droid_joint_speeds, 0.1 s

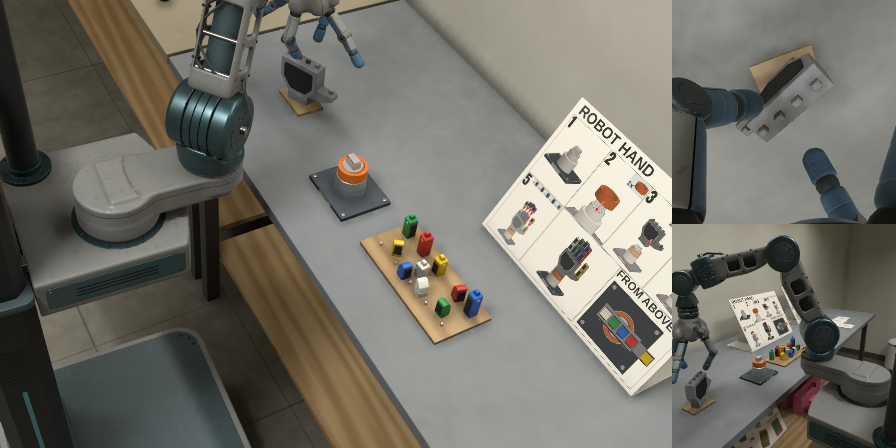R joints 0 -42 19 94 1 67 12, 526 263 1002, 1 0 -100, 88 48 0, 52, tips 0 -35 157, 124 0 138, 0 36 157, -124 0 138. Torso joints 594. Base. Camera -135 -1031 2044, 35 58 -73, 90 -43 9

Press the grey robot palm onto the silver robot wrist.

[0.00, 0.00, 0.01, 0.02, 0.00, -0.03, 0.00, 0.71, 0.000, -0.041, 0.013, 0.008, 0.000, -0.012, 0.000, 0.057, 0.019, -0.017, 0.000, -0.012, 0.000, 0.000, 0.000, 0.00]
